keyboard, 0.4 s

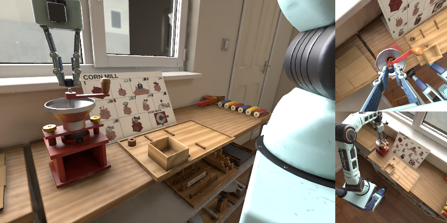R -261 73 458, 0 100 0, 92 0 39, 20. Base. Camera 358, 2 32 95, 100 -5 0

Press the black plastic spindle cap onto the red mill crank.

> d1 f3 x20
